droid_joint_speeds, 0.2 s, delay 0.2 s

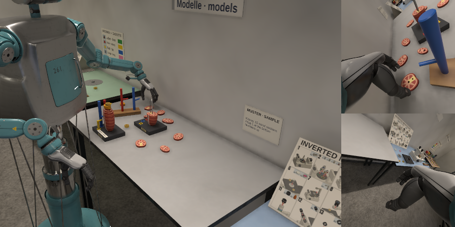R joints -16 65 -9 121 29 -50 44, 367 -370 151, 1 0 -100, 100 0 1, 65, tips 15 7 125, 21 87 126, 4 87 125. L joints -14 48 26 59 90 -59 -75, 283 615 66, 1 -1 -100, -95 31 -1, 68, tips 15 -5 124, 21 -88 126, 4 -88 125. Torso joints 464. Base. Camera 851 -1048 750, -22 89 -41, 97 25 0

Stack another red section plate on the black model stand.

[0.00, 0.00, 0.00, 0.00, 0.00, 0.00, 0.00, 0.32, 0.000, 0.000, 0.000, 0.000, 0.000, 0.000, 0.000, 0.000, 0.000, 0.09, -0.02, -0.03, -0.14, 0.00, 0.00, -0.11, 0.29, 0.000, 0.000, 0.000, 0.000, 0.000, 0.000, 0.000, 0.000, 0.000, 0.000, 0.000, 0.000, 0.00]
